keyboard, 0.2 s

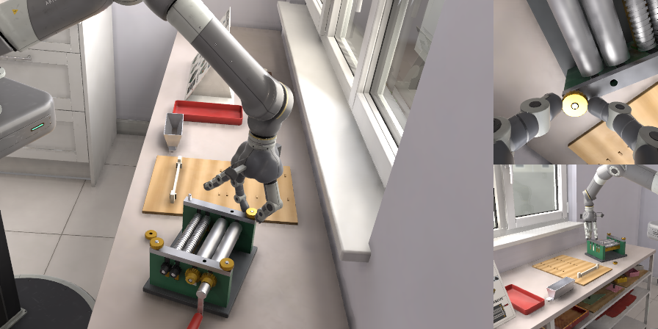R 87 711 915, 0 100 0, -71 0 70, 26, tips 0 -27 176, 30 121 161, 0 22 178, -30 124 157. Base. Camera 858, 6 54 84, 99 -10 0

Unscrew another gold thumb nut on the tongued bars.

> x17 thumb 0 8 -3 index 0 -7 6 middle 0 -11 -4 ring 0 -5 4
